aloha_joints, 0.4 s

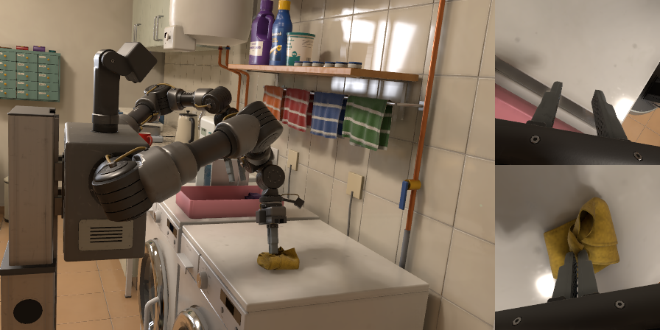R joints 114 -16 -127 77 -75 32 -3, 524 -36 889, -1 -34 -94, -5 -94 34, 4. L joints 126 52 -111 107 -69 28 -99, 520 300 1024, 13 -35 -93, -93 -36 0, 40. Torso joints 638. Base. Camera -50 -1242 1375, 36 92 -18, 93 -35 8
[2.194, 0.910, -1.931, 1.864, -1.198, 0.487, -1.720, 0.36, 1.993, -0.285, -2.213, 1.341, -1.308, 0.564, -0.057, 0.03, 0.638, 0.000, 0.000, 0.000]

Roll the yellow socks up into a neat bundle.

[2.194, 0.910, -1.931, 1.864, -1.198, 0.487, -1.720, 0.36, 1.990, -0.271, -2.195, 1.352, -1.295, 0.552, -0.043, 0.05, 0.638, 0.000, 0.000, 0.000]
